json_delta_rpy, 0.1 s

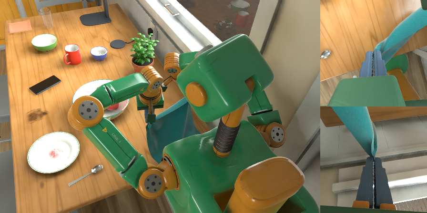R 399 -146 235, 12 -56 -82, 97 -10 21, 2. L 337 75 235, 21 -6 -98, -25 -97 1, 2. Camera -220 303 916, 63 -30 -72, -41 -91 3

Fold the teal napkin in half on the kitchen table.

{"right": {"position": {"x": 14.2, "y": 4.3, "z": -13.6}, "rotation": {"roll": 0.7, "pitch": -1.3, "yaw": 0.6}, "grip": 0.03}, "left": {"position": {"x": 14.2, "y": 4.2, "z": -14.8}, "grip": 0.04}}
